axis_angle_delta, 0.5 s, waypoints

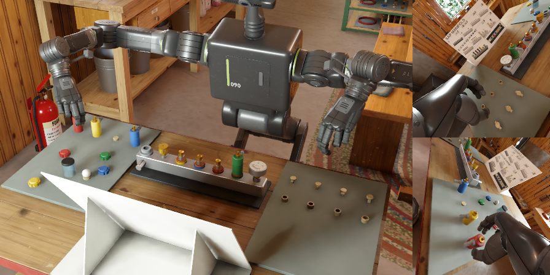R 434 -461 59, 0 0 -100, 65 76 0, 42, tips 15 18 125, 23 75 125, 6 75 126, -10 40 66, -21 39 59. L 439 335 163, 0 0 -100, -93 38 0, 29, tips 15 -25 124, 23 -68 125, 6 -69 125, -10 -40 66, -22 -39 60. Base. Camera 1540 442 896, -77 -32 -56, -38 92 0

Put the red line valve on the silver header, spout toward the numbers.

right position: 0.0 0.0 0.0; gripper: 0.9; thumb: 0.1 1.8 -0.3; index: 0.0 -1.1 0.0; middle: 0.0 -1.3 -0.2; ring: 0.0 0.0 -0.1; little: 0.0 0.0 -0.1
left rotation: -0.96 0.29 0.00 0.1; gripper: 2.8; thumb: 0.0 0.0 0.0; middle: 0.0 0.0 0.0; ring: 0.0 0.0 0.0; little: 0.0 0.0 0.0
base: 0.0 0.0 0.0
